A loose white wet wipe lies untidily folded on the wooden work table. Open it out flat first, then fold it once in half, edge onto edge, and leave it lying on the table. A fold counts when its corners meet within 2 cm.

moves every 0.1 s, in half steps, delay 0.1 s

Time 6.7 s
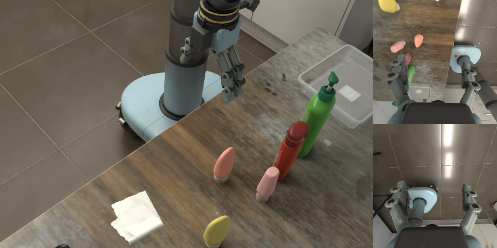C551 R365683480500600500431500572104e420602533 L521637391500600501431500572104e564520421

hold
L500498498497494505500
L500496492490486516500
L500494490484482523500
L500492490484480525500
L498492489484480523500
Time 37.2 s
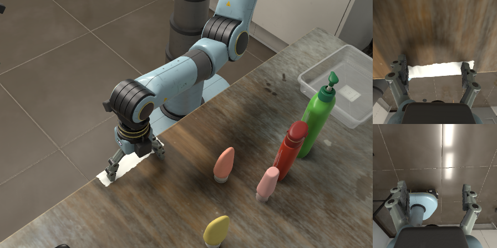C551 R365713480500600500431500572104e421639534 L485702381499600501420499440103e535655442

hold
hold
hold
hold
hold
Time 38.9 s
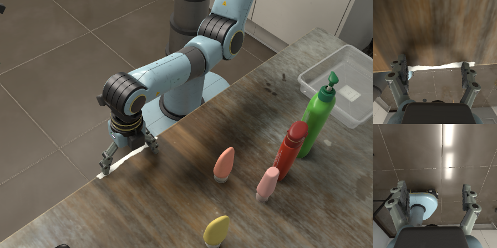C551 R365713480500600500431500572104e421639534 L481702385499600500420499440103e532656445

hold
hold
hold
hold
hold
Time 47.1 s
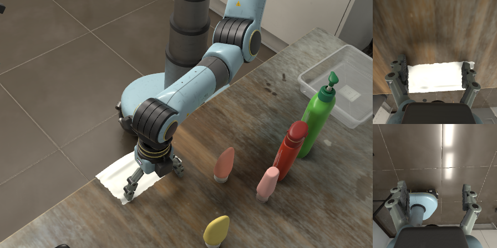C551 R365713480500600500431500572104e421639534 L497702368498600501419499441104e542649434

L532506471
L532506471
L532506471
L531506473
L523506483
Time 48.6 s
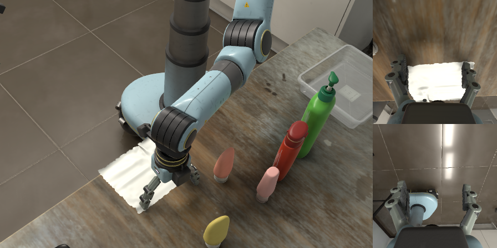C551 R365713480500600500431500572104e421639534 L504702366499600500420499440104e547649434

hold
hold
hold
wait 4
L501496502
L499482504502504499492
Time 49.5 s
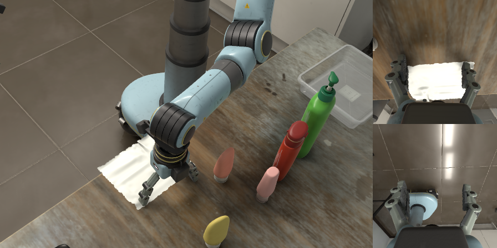C551 R365713480500600500431500572104e421639534 L504702367499600500420499440104e547650434

L484454506502520499500
L468432513500540498482
L454434520496554491500
L451452525493558480484
L448468528490560473500
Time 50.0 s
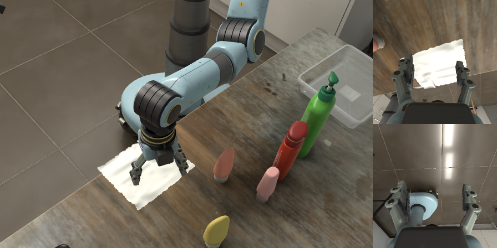C551 R365713480500600500431500572104e421639534 L496689371506600497404505471079e539649435

L447478530489560469482
L447482530487562468500
L445484530485560468484
L447490530486558466500
L449496531486556464495
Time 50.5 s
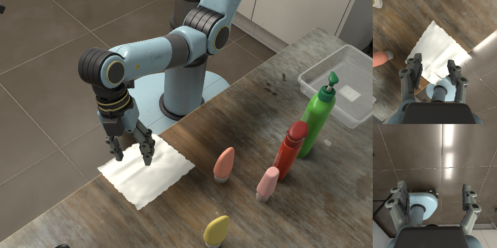C551 R365713480500600500431500572104e421639534 L483684378527593477408532520051e520652447

L454508530485546459500
L458518529485536453500
L458526529483532451500
L458530531483532451496
L459532531483532451500
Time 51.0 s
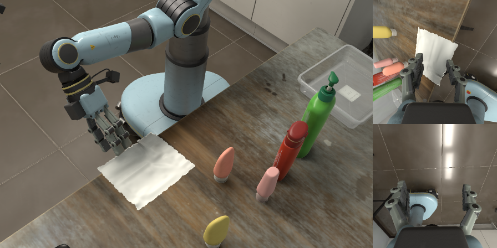C551 R365713480500600500431500572104e421639534 L472689385550573454439568541046e505651462

L462528528484530455500
L473518518491520471500
hold
hold
hold
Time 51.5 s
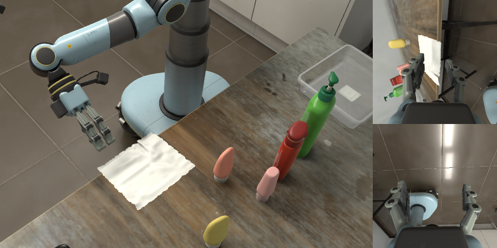C551 R365713480500600500431500572104e421639534 L466693389557557441462582543046e499648466

hold
hold
L508508494500500500496
L516518485498500500491
L519524482
L519522482500500500496
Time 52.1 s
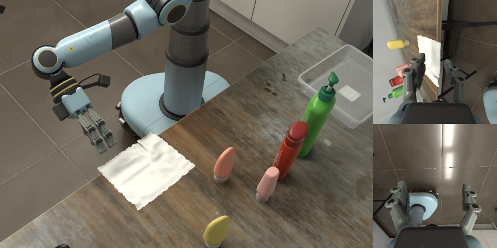C551 R365713480500600500431500572104e421639534 L468696387558557441462582542037e500648465

L516520483
L516518485
L511512490
hold
hold
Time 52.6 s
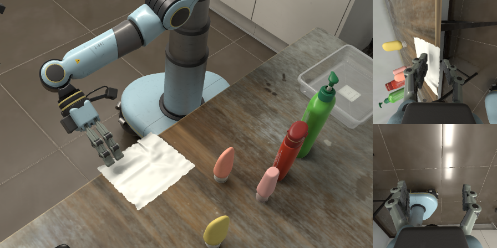C551 R365713480500600500431500572104e421639534 L472700383558557441462582542033e501648462

hold
hold
L502500500500500500467
hold
hold
hold
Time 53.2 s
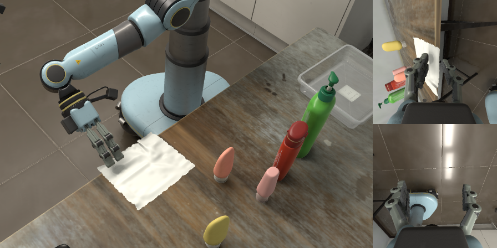C551 R365713480500600500431500572104e421639534 L472700383557557441462582542018e501648462

hold
hold
hold
hold
hold
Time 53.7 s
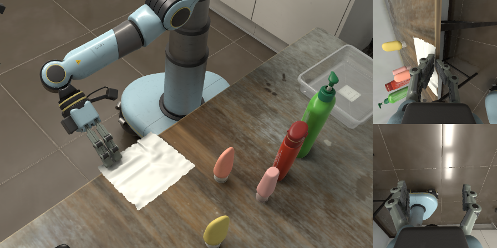C551 R365713480500600500431500572104e421639534 L472700383557557441462582542002e501648462

hold
L502490499508498508500
L503480497519498517500
L506476493523500522500
L508478494523500522500
L511480490525500525500
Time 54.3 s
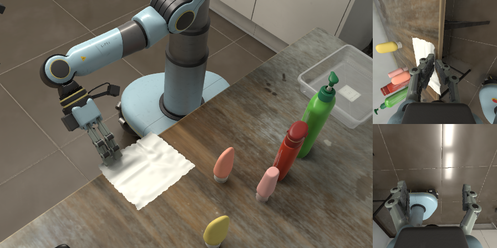C551 R365713480500600500431500572104e421639534 L472697382550570449453571552002e506652461

L511482488527498525500
L513486487529498526500
L514484485528498527500
L516484485530500528500
L516486485530500528500
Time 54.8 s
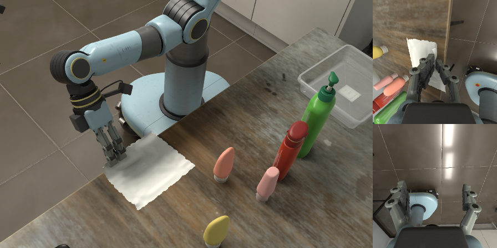C551 R365713480500600500431500572104e421639534 L475692379531590468439544566002e515652452

L516490483528498527500
L519492480528498527500
L522494479529498526500
L524496477529498526500
L522496479528498527500
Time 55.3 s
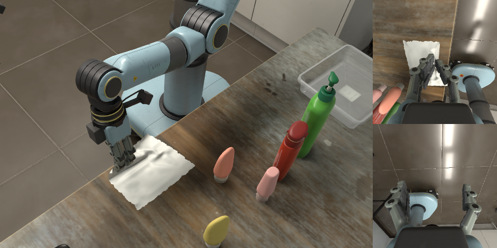C551 R365713480500600500431500572104e421639534 L480690375509599493433512573002e525647438

L522496479526500527500
L524500479521500522500
L522504479515498514500
L522508479512498511500
L522510479510500509500
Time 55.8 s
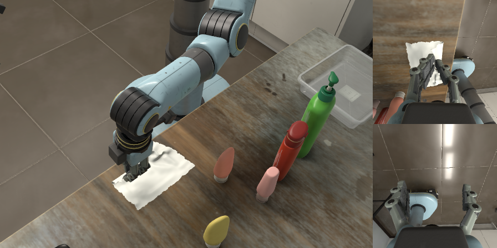C551 R365713480500600500431500572104e421639534 L485691369491599512433485573002e532640429

L522510479508500508500
L519508482508498508500
L513504489
L505502495501500502500
L502500500
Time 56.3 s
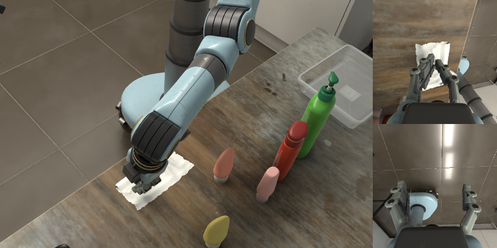C551 R365713480500600500431500572104e421639534 L489693365484597518434476571002e534635425

hold
hold
hold
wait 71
L507504496498500500500
L513510489
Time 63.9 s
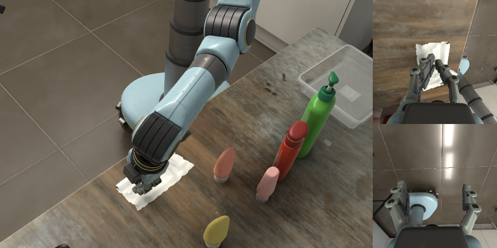C551 R365713480500600500431500572104e421639534 L489693364485597518434477571002e534635425

L513514487498500500500
L511514488
L508514492
L506512493
L503508497
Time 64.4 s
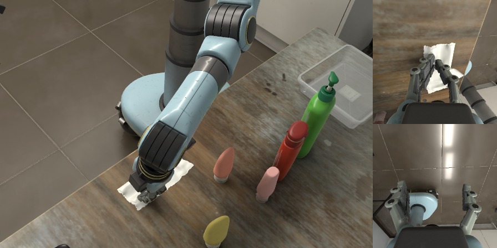C551 R365713480500600500431500572104e421639534 L492697361485597517434477571002e533632424

hold
hold
hold
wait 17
L505498497495500495515
L508498494492500492519
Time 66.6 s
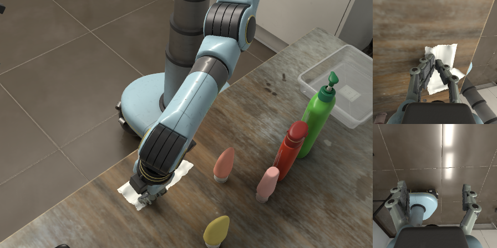C551 R365713480500600500431500572104e421639534 L492698361485597517434478571002e533633424

L508500492490500491500
L508500492490500491512
L511500490490500489500
L513500489488500489500
L513504487487500487500
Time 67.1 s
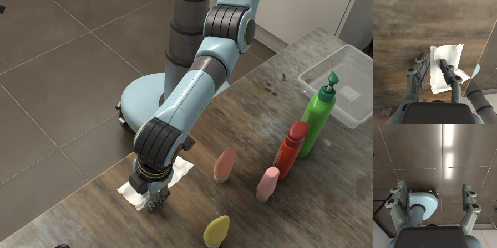C551 R365713480500600500431500572104e421639534 L495698359494599508432490573022e533636426

L513502487487500487500
L508484494
L503464505497500497505
L496458524495500497500
L487462546494500492511
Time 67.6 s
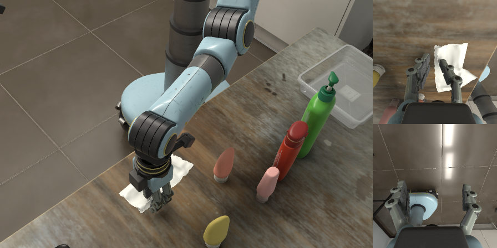C551 R365713480500600500431500572104e421639534 L497694357501600500432501573027e535640428

L478466567490500489500
L473466578488500489508
L473468584489500487500
L475472578491500487500
L483482552
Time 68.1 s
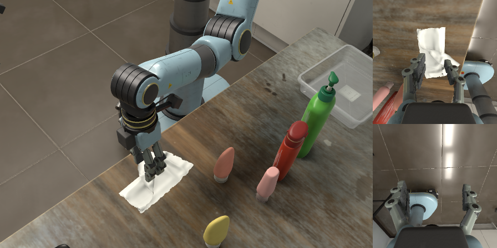C551 R365713480500600500431500572104e421639534 L491685375511599489432515572041e533653441

L493494521499500496500
L501500502
hold
L500500502501496502493
L498506508503472505500
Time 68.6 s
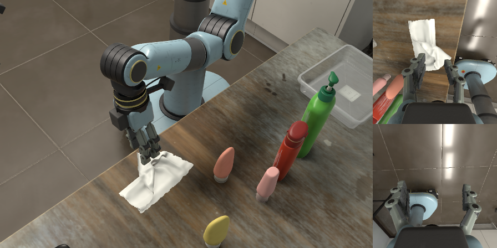C551 R365713480500600500431500572104e421639534 L490683380513598488433518572042e532654443

L497514514502446507487
L496516517502432509500
L493516519503430511493
L496516517503428511500
L496518516503430511495
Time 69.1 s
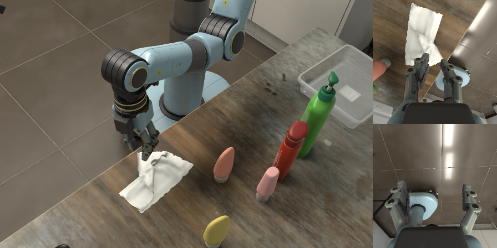C551 R365713480500600500431500572104e421639534 L488687383509600497405510530021e534654443

L496524516504436509500
L495532513502446509500
L498542510501468504500
L499546504
L501536502
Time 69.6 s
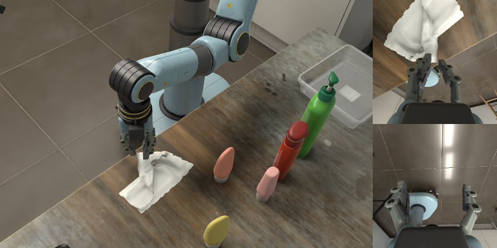C551 R365713480500600500431500572104e421639534 L487696386503600502401503486017e536657444

L500522502500500502500
L500510500
hold
hold
L502502500500500500492
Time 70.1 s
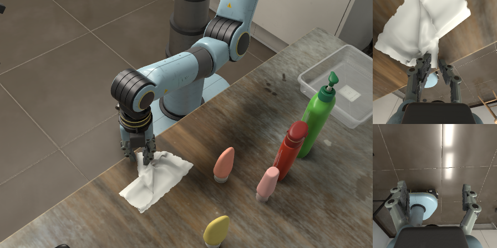C551 R365713480500600500431500572104e421639534 L487700386502600502401503486017e537657445

hold
hold
L500502500
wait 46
L500502500500500500495
hold
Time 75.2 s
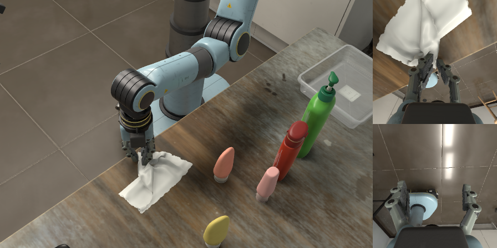C551 R365713480500600500431500572104e421639534 L487700386503600501401503486008e537658445

hold
hold
hold
hold
hold
hold
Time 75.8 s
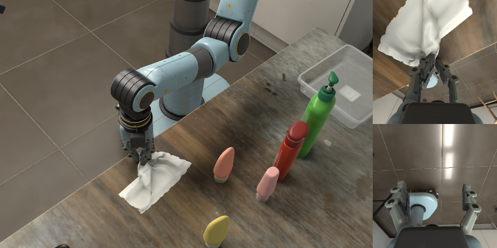C551 R365713480500600500431500572104e421639534 L487700386503600501401503486002e537658445

hold
hold
hold
hold
hold
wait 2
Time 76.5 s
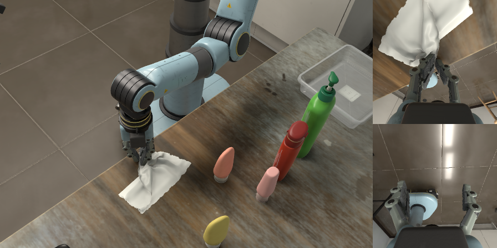C551 R365713480500600500431500572104e421639534 L487700386503600501401503486002e537658445

hold
hold
hold
hold
hold
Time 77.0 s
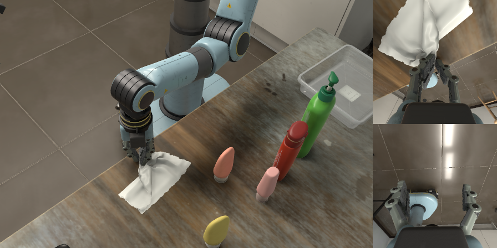C551 R365713480500600500431500572104e421639534 L487700386503600501401503486002e537658445

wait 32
L504492499500506502500
L509480498497510505500
L511474497496512507500
L513474499497514505500
L519476496493520504500
L526476496491524504500
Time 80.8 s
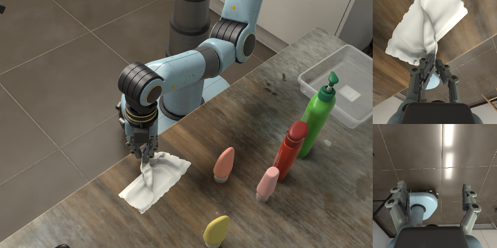C551 R365713480500600500431500572104e421639534 L490695386499600498400499496002e543659445

L532478495491526502500
L534478496493528502500
L534484496494530501500
L534488494494530501500
L536494494494530499500
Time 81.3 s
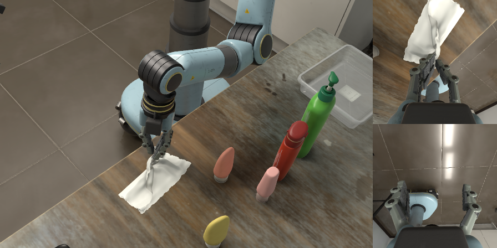C551 R365713480500600500431500572104e421639534 L498690385496599491402498521002e554659444

L539500493495532497500
L537504492497534495500
L537506492497534495500
L532508493499530494500
L530512495502526492500
